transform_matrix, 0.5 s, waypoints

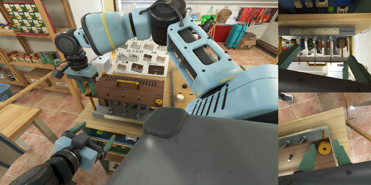R 570 -266 1005, 0 0 -100, 93 36 1, 39. L 411 -170 955, 33 -83 -45, 94 26 20, 110. Base. Head -55 40. Camera 159 -70 1329, 44 -63 -64, -82 -57 0
right matrix: -0.363 0.932 0.005 0.570 0.932 0.363 0.003 -0.266 0.001 0.005 -1.000 1.005; gripper: 0.039
left matrix: 0.051 0.943 0.328 0.411 0.494 0.262 -0.829 -0.170 -0.868 0.204 -0.453 0.955; gripper: 0.110
base: 0.000 0.000 0.000
head: -0.960 0.697

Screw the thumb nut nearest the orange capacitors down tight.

right matrix: -0.832 0.555 0.003 0.570 0.555 0.832 0.005 -0.265 0.000 0.006 -1.000 1.005
head: -0.958 0.697
